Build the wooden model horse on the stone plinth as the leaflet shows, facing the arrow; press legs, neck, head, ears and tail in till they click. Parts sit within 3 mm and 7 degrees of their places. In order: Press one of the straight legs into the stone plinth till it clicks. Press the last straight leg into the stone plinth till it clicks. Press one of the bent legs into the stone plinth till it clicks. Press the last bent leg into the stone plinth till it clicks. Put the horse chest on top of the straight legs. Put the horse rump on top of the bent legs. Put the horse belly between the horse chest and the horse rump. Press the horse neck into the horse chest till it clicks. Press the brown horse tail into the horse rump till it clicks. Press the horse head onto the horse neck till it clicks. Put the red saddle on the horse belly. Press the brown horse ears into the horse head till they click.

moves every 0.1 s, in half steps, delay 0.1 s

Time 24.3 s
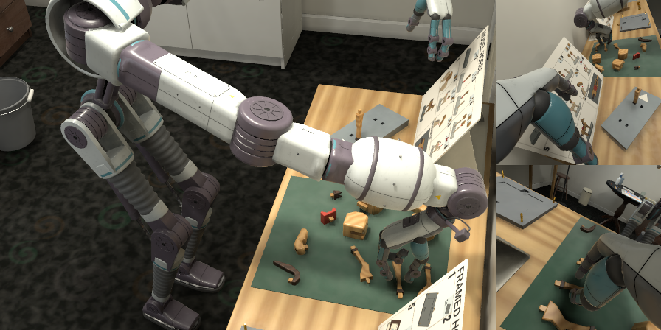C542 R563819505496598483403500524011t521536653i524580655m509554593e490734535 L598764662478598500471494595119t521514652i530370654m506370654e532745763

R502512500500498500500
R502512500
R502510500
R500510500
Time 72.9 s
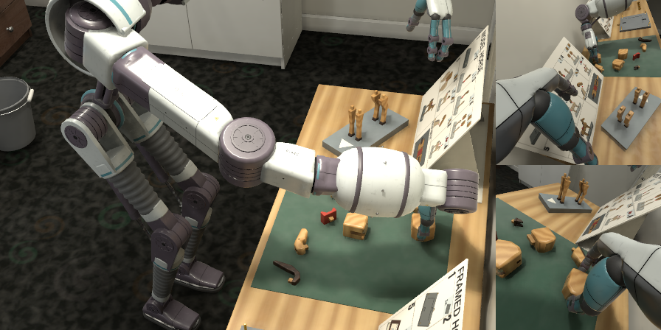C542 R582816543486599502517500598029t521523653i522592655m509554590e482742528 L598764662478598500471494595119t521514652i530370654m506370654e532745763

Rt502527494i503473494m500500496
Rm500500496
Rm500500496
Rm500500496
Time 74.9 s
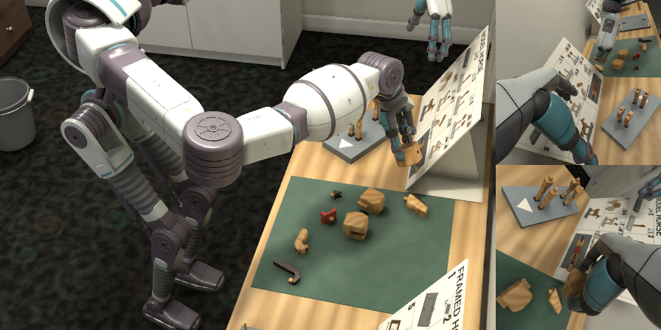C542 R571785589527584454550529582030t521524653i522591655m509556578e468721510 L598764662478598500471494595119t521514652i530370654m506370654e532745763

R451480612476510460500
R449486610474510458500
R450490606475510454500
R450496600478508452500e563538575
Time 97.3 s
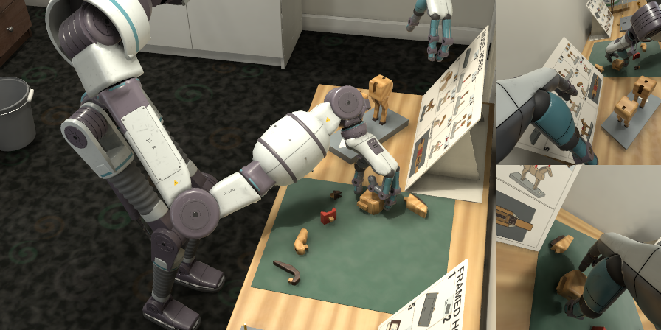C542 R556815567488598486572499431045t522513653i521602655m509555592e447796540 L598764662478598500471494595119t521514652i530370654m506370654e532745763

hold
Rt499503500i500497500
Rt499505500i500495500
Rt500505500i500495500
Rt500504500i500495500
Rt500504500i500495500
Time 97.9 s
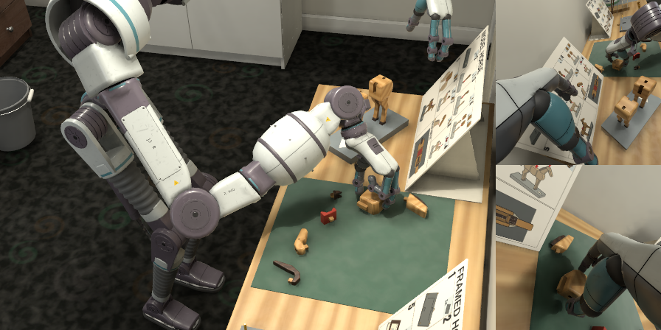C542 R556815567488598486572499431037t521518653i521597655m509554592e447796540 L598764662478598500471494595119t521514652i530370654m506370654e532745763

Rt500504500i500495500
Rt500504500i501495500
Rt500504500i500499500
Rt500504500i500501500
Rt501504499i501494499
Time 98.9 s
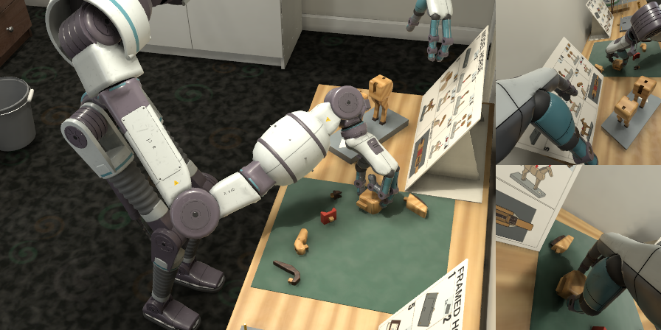C542 R556815567488598486572499431028t522524653i522590655m509554588e447796540 L598764662478598500471494595119t521514652i530370654m506370654e532745763

Ri503476494m500500496
Rm500500496
R500498500
R500494500m500500496
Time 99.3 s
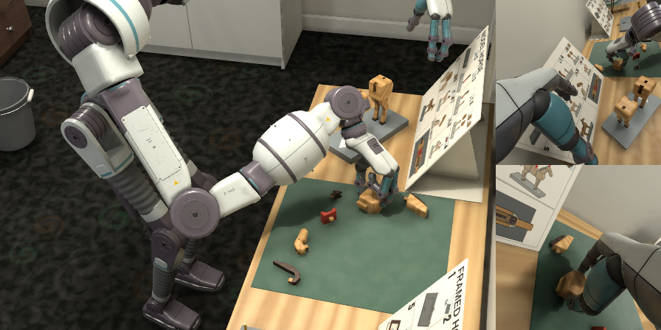C542 R556815567488598486572499431028t521523653i522589655m509554583e447796540 L598764662478598500471494595119t521514652i530370654m506370654e532745763

R500488500
R500480500
R501468504497494505500m500501498
R501458513491484512500e529468488
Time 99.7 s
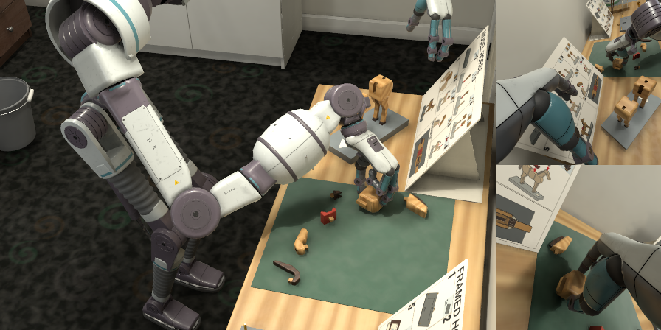C542 R556811567487598485573500432028t521523653i522589655m509554580e449794539 L598764662478598500471494595119t521514652i530370654m506370654e532745763

R503450525486472517500e542458487
R502444539481464522500e553454491
R500450545480464524500e554458497
R503456544484470519500e552444487
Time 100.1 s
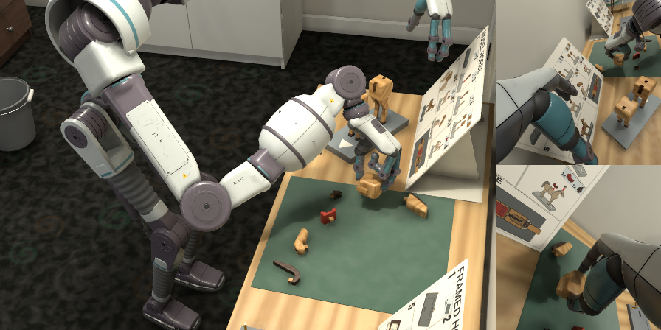C542 R555800574478592468587504451028t521523653i522589655m509555579e459785537 L598764662478598500471494595119t521514652i530370654m506370654e532745763

R502466537486474517500e553412462
R499468534486476517500e557394455
R499464543485470521500e565382467
R498458557482462525500e571380485
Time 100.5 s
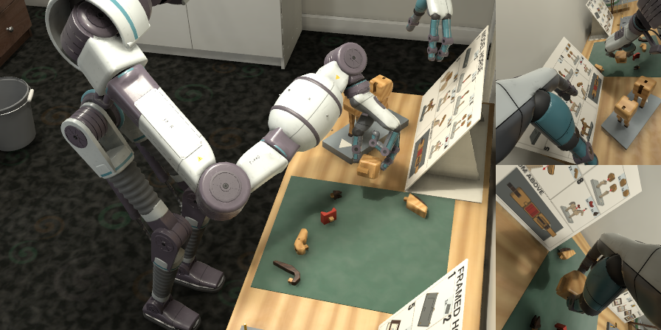C542 R555793582475584452595511470028t521523653i522589655m509555579e471764530 L598764662478598500471493595119t521514652i530370654m506370654e532745763

R500454564478460526500e573384504
R498458565478460526500e569396519
R498458565478460528500e567394529
R496462565476458527500e564386536
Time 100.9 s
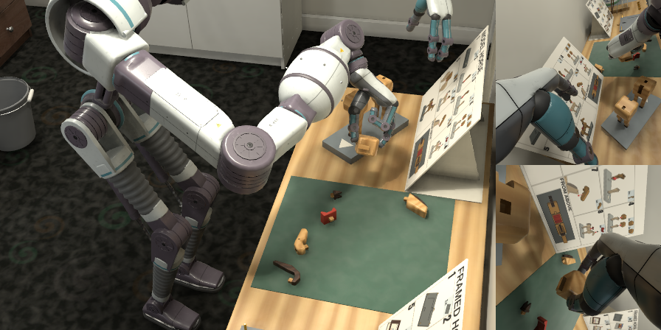C542 R555784593478571433597524493028t521523653i522589655m509555579e486741533 L598764662478597500471494595119t521514652i530370654m506370654e532745763

R496464567476458525500e560380544
R496466567476460525500e556380551
R496468565476462527500e552384561
R497470563476462527500e543404565
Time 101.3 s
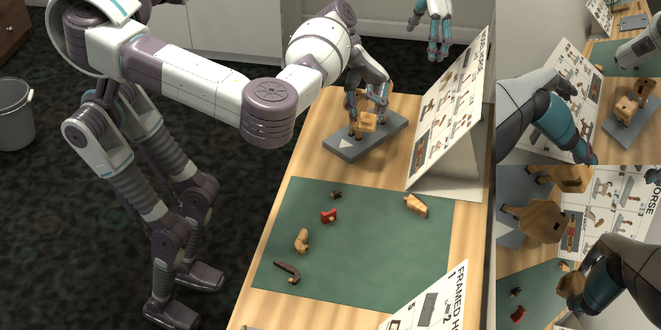C542 R554775607492549413588545517028t522523653i522589655m509555579e498715544 L598764662478597500471493595119t521514652i530370654m506370654e532745763

R495474562476460527500e533434563
R493478560476460527500e528456559
R494482558474462525500e526464561
R496482556474462525500
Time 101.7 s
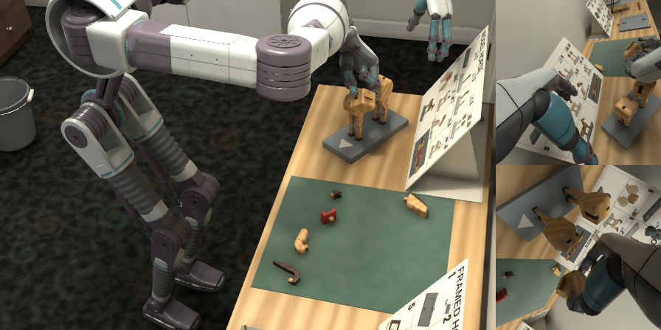C542 R553770618509533406572563529028t521523653i522589655m509555579e505704558 L598764662478597500471494595119t521514652i530370654m506370654e532745763

R494486556472460527500e519480555
R494490554472460527500e516512547
R495496550472462525500e514538538
R494500546472462525500e511548533
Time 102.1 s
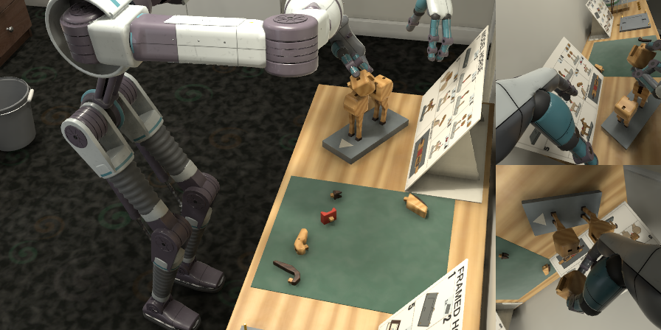C542 R553767631535515408546583531028t521523653i522589655m509555579e509705568 L598764662478598500471494595119t521514652i530370654m506370654e532745763

R496502544470462524500e510548531
R497508542470462526500e508550530
R498518538468462526500e505554524
R499520533470462524500e500552518
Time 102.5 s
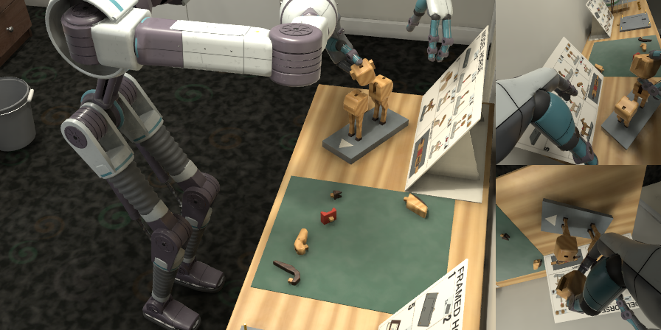C542 R554768641559504419522595521028t521523653i522589655m509555579e510715573 L598764662478598500471494595119t521514652i530370654m506370654e532745763

R501530523473466521500e497554512
R505534513475470519500e493556503
R508542502478476516500e491556494
R511540494485482511500e490546488
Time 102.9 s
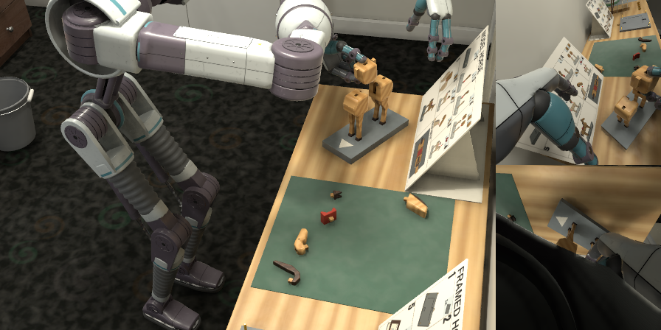C542 R555775645575501434504600506028t521523653i522589655m509555579e509727574 L598764662478598500471494595119t521514652i530370654m506370654e532745763

R507526495492490507500e494528490
R502508498e497510497
R498500502498498500500
hold
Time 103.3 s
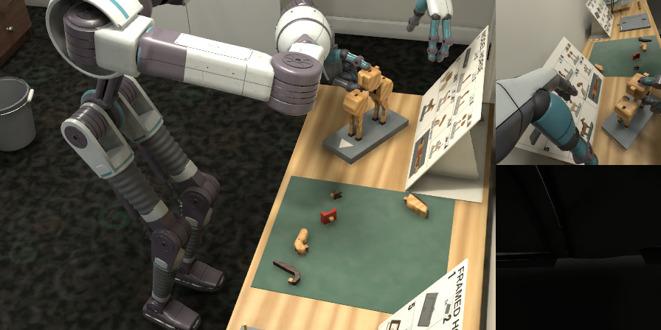C542 R557778644578500437501600502028t521523653i522589655m509555579e508730573 L599763662478598500471494595119t521514652i530370654m506370654e532745763

hold
hold
R502502498500498500500e497510495
R504504499500496498500e493520492
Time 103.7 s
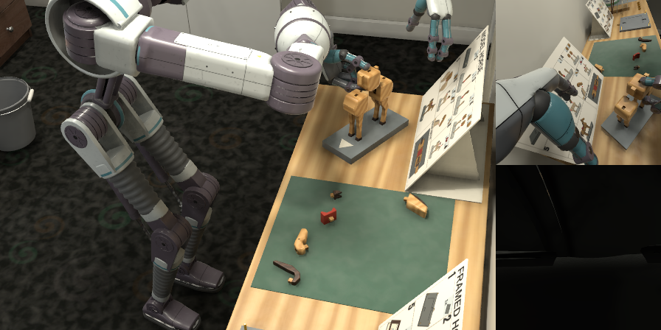C542 R556778644578500438502600502028t521523653i522589655m509555579e508731573 L598764662478598500471494595119t521514652i530370654m506370654e532745763

R502508498e493528494
R500508500e493528496
R498512500e492530498
R500510500e492528498
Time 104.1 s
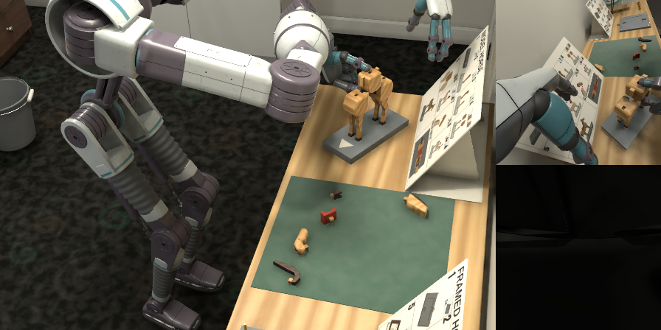C542 R557780644579499439502600502028t522523653i522589655m509555579e506737572 L598764662478598500471494595119t521514652i530370654m506370654e532745763

R500514500e492530498
R500514500e492532500
R500514500e492530500
R500512500e490528500
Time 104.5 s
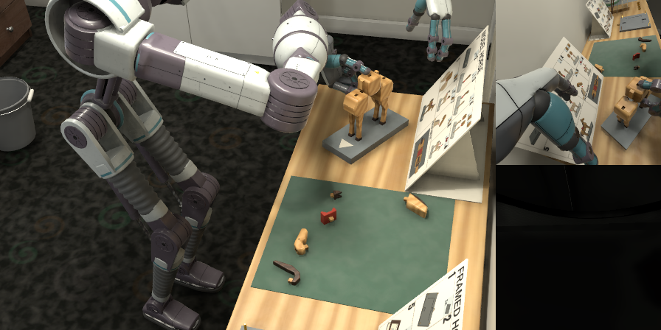C542 R557783644579500439502600502029t522523653i522589654m509555579e504744571 L598764662478598500471494595119t521514652i530370654m506370654e532745763

R500510502e491526502
R500510502e491524502
R500512500
R500512500
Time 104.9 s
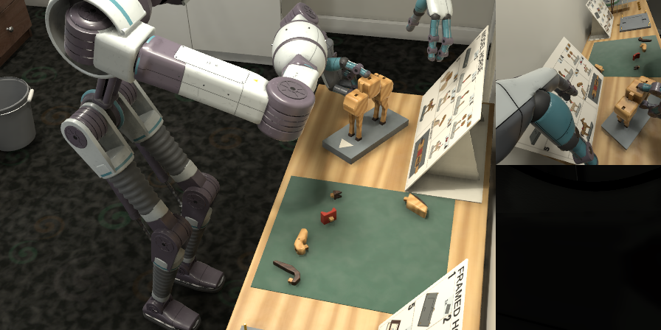C542 R557785644579499439502600502029t522523653i522589654m509555579e502748571 L598764662478598500471494595119t521514652i530370654m506370654e532745763

R500512500e496516501
R500512500e492524500
R500512500t500525495m500501500e490526500
R500510500e489522502
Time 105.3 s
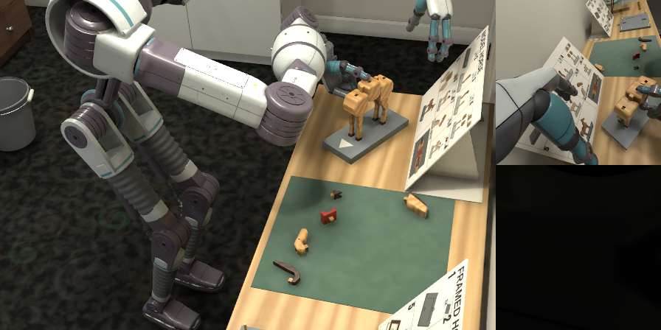C542 R557787644579499439502600502029t522523653i522589654m509555579e501753572 L598764662478598500471494595119t521514652i530370654m506370654e532745763

R498512500e489522502
R500510500e492520500
R500512500e491522502
R500510500e491522502
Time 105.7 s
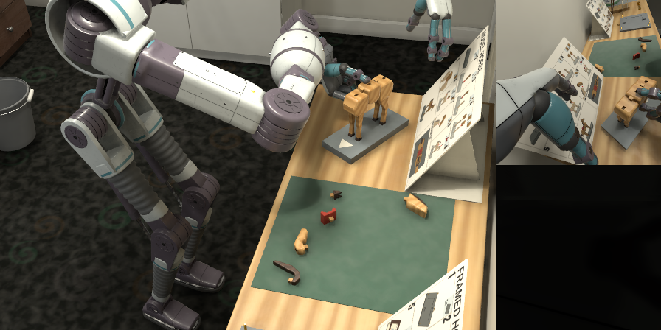C542 R557790644579500439502600502029t521523653i522589654m509556579e499757572 L598764662478598500471494595119t521514652i530370654m506370654e532745763

R500510500e489522502
R500512502e489524502
R500510500e489520502
R500508500e491518502
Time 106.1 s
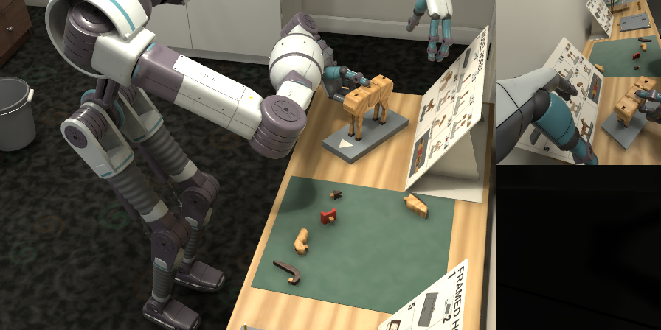C542 R557792644579499439502600502029t521523653i522589654m509556579e497762572 L598764662478598500471494595119t521514652i530370654m506370654e532745763

R500506500
R500506502
R500506502
hold
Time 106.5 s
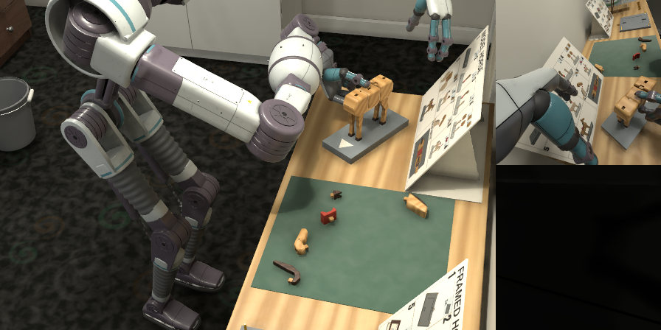C542 R557793644579499439503600502030t521522654i522588654m509556579e496763572 L598764662478598500471494595119t521514652i530370654m506370654e532745763

R500506500
hold
R500500500500500500500t502527494i503480495
hold
hold
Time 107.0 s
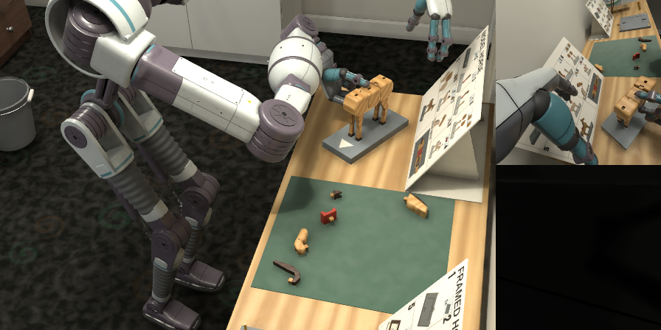C542 R557793644579499439503600502030t521522654i522588654m509556579e496763572 L598764662478598500471494595119t521514652i530370654m506370654e532745763

hold
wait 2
R500500502500500502500t502522496i503482496
Rt501509499i501492499
R500500500t500499500i499500500
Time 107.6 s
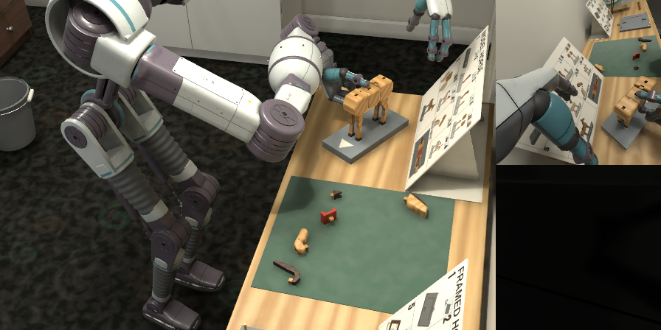C542 R557793644579499439502600502031t522521654i522589655m509556579e496763572 L598764662478598500471494595119t521514652i530370654m506370654e532745763

Ri500501500
R498498502e504492499
R497498503t499500500i500501500e510482500
R490498510t500498500i500502500e521458505
R480498518t500495500i499506500m500499503e530440513
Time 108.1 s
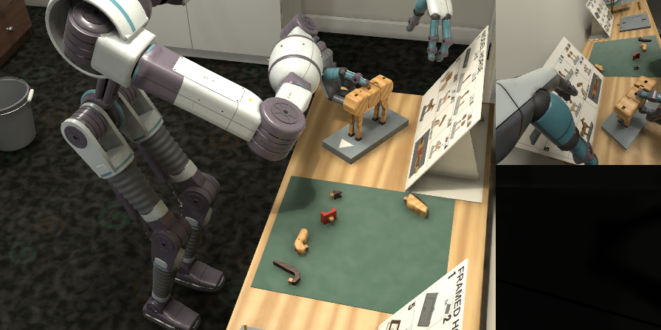C542 R556792645579499439503600502033t521520654i522591655m509556579e498759573 L598764662478598500471494595119t521514652i530370654m506370654e532745763

R470496524t500493500i499509500m500499507e536428522
R462496524504502501500t500497500m500500507e537422527
R450490505512514501500m500500508e537406518
R437484478522528501500m500500507e527406498
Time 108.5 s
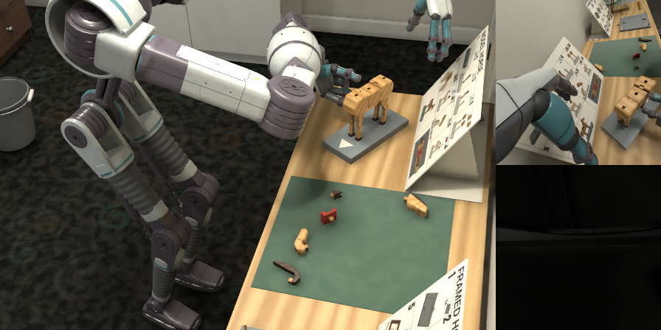C542 R549792649579499438503600503043t521514654i521599655m509555586e506742577 L598764662478598500471494595119t521514652i530370654m506370654e532745763

R437486439529540500500t500501500m500499506e505436456
R445492406533544501500e484464415
R462498383537546500500e473448388
R480500375537544500500e469412379
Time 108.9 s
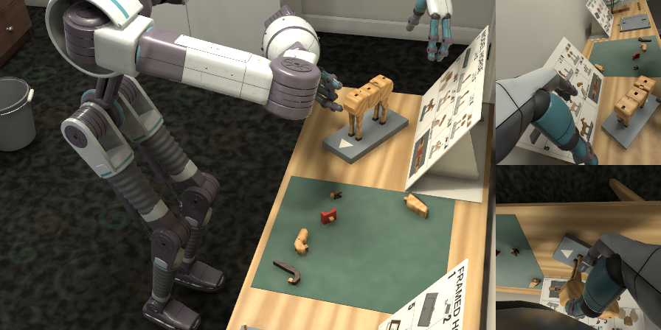C542 R535791631556517419508596526041t521515654i521600655m509554593e505729562 L598764662478598500471494595119t521514652i530370654m506370654e532745763

R497504372539542500500e451422367
R507508373541540501500e426470353
R518510371543540501500e404506350
R529514369543538499500e392516358
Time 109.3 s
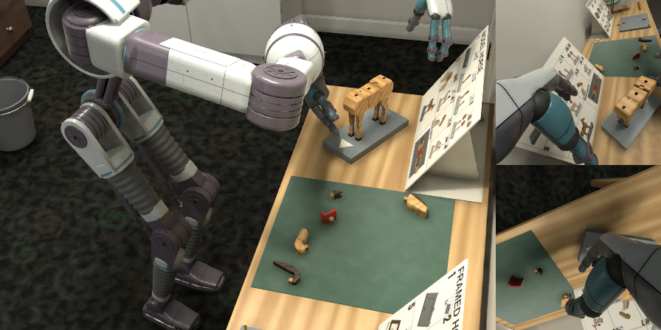C542 R535793604531541415518586548041t521515654i521600655m509554593e491720533 L598764662478598500471494595119t521514652i530370654m506370654e532745763

R538514371543536499500e388522375
R543516378543534499500e388540394
R549516386543534499500
R554518391545532500500
